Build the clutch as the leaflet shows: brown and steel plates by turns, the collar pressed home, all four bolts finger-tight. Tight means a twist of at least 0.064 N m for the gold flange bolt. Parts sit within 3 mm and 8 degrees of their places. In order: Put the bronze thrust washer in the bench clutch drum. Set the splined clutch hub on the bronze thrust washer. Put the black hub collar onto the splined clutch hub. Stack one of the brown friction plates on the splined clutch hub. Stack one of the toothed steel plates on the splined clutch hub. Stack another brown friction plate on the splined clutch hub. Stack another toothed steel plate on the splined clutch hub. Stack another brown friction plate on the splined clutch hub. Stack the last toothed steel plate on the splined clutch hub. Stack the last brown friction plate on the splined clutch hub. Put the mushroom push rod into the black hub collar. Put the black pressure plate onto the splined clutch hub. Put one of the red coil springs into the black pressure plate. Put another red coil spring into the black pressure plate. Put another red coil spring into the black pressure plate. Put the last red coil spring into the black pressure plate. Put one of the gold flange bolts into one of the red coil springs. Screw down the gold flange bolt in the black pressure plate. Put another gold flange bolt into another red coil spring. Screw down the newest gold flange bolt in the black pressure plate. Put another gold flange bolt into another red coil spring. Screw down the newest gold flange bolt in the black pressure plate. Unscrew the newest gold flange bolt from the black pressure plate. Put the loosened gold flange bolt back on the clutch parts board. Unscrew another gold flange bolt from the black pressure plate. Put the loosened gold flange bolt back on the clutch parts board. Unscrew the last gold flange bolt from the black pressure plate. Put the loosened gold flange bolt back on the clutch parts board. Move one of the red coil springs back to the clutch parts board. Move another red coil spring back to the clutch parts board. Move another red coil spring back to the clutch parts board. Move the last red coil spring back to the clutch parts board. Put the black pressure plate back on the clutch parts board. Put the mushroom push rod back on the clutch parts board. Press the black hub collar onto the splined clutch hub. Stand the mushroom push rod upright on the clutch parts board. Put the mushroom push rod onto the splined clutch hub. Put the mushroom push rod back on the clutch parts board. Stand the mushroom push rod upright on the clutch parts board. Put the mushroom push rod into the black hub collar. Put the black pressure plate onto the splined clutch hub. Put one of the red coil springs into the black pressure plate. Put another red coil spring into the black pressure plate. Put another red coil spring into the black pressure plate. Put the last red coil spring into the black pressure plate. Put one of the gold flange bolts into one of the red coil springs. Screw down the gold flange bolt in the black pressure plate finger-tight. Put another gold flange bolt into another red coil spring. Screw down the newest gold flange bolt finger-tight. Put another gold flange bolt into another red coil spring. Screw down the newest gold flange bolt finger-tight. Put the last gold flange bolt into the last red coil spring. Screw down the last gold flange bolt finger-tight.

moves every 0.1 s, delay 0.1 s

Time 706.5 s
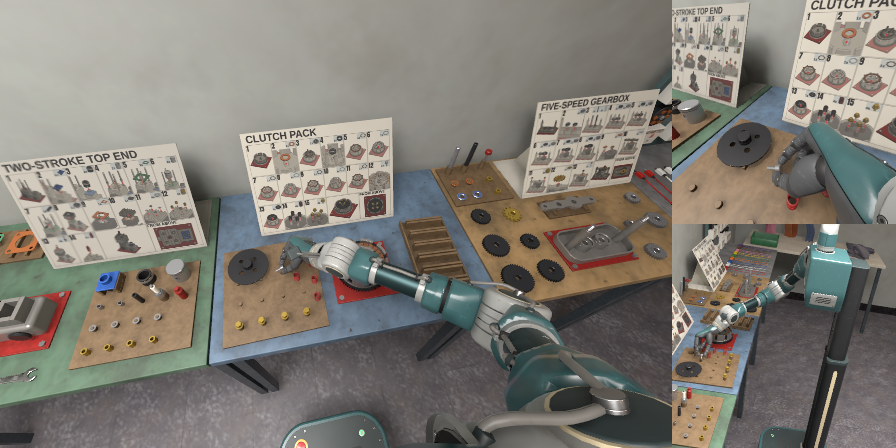C553 R468671343443581483472500596003t515534625i516559626m506544574r490540566l479539560e573617286 E489553

Rt501509497i501491497m500500497r500500497l500500497
Rl501500497
Rm500500497r500500497
Rm500500497r500500497l501501497
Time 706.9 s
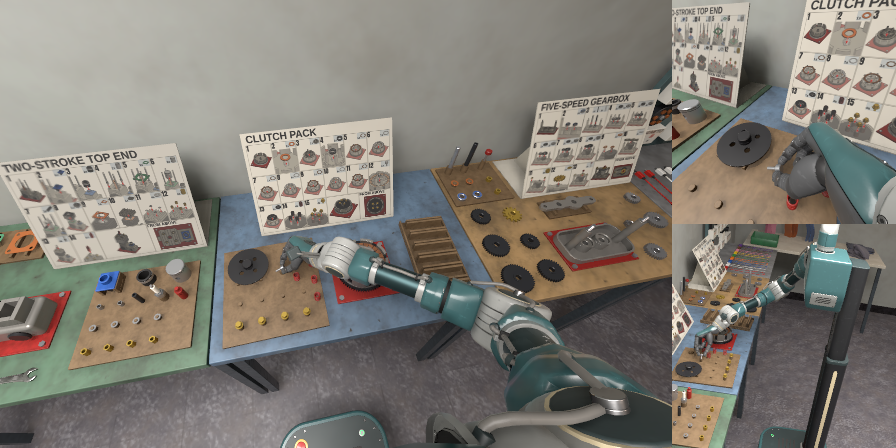C553 R469671343443581483472500596002t515534624i516559626m507544571r490540563l479539557e573617286 E489553

Rm500500497
Rm500500497r500500497l500500498
Rm500500497r500500497l500500498
hold
R499499499m500500497r500501498l500501498
